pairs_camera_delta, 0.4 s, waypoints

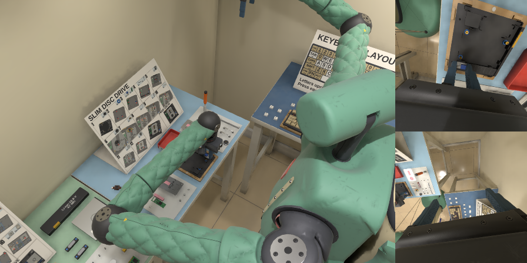R 211 -531 1395, 0 63 78, 44 -70 57, 110. L 42 97 1397, 0 63 78, -84 -42 34, 21. Camera 1978, 0 -63 -78

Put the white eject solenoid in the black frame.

R: position x=-1 y=+0 z=+0 | L: position x=-1 y=-2 z=-2 rotation rx=+0.0 ry=-0.1 rz=+0.0 grip=+15
